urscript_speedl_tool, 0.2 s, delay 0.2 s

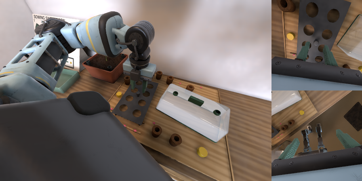R 238 135 -38, 0 100 0, 70 0 -72, 110. L 13 312 300, 0 100 0, 91 0 -41, 40. Base. Head 46 48. Camera 406, 0 74 67, 100 0 0

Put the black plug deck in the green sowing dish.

speedl(in_tool([0.000, 0.000, 0.000, 0.00, 0.00, 0.00]), a=5) # right
rq_move(0) # right
speedl(in_tool([0.000, 0.000, 0.000, 0.00, 0.00, 0.00]), a=5) # left
rq_move(171) # left
set_base([0.000, 0.000, 0.00])
set_head([0.00, 0.00])
